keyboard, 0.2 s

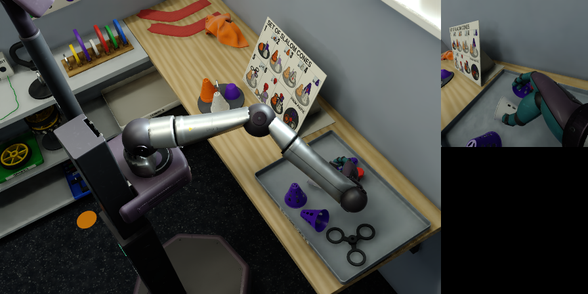R 159 1327 969, -53 66 53, 71 0 70, 72, tips 15 3 124, 24 90 125, 7 90 125, -10 41 66, -21 39 59. Base. Camera 1434, -12 76 64, 99 16 0

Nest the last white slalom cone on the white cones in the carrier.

> f11
